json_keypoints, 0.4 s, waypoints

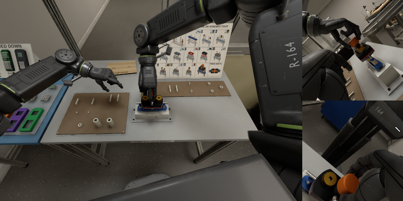R 425 -89 164, -1 -1 -100, -98 20 0, 30, tips 12 17 105, 20 60 105, 5 60 106, -8 34 55, -18 33 50. L 518 62 133, -15 -40 -90, 32 84 -43, 46, tips 12 1 103, 13 -79 103, 5 -36 62, -8 -33 55, -18 -32 50. Base. Head -13 53. Camera 126 -16 535, 58 -14 -80, -23 -97 0
{"right": {"points": [425.8, -88.3, 283.5, 449.7, -93.9, 163.4, 400.5, -83.9, 163.6], "thumb": [11.8, 17.2, 104.8], "index": [20.1, 60.0, 105.4], "middle": [5.5, 60.0, 105.7], "ring": [-8.0, 33.9, 55.2], "little": [-18.2, 33.0, 49.8]}, "left": {"points": [535.9, 109.9, 241.5, 528.1, 89.4, 119.1, 507.0, 33.9, 147.4], "thumb": [12.2, 0.5, 102.7], "index": [13.0, -79.5, 103.3], "middle": [5.5, -36.1, 61.9], "ring": [-8.4, -33.3, 55.0], "little": [-18.0, -32.4, 49.7]}, "base": [0.0, 0.0, 0.000], "head": [-0.228, 0.931]}

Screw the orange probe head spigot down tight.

{"right": {"points": [426.0, -88.6, 282.4, 434.8, -103.0, 162.5, 416.5, -76.4, 162.3], "thumb": [14.8, 38.7, 98.7], "index": [18.6, 50.4, 103.3], "middle": [4.5, 49.8, 102.4], "ring": [-8.0, 33.9, 52.2], "little": [-17.2, 33.0, 47.8]}, "left": {"points": [536.0, 109.7, 241.5, 528.2, 89.2, 119.1, 507.2, 33.8, 147.2], "thumb": [12.0, 0.7, 102.5], "index": [13.1, -78.9, 103.3], "middle": [5.5, -36.2, 62.0], "ring": [-8.4, -33.4, 54.4], "little": [-17.7, -32.3, 49.7]}, "head": [-0.227, 0.930]}
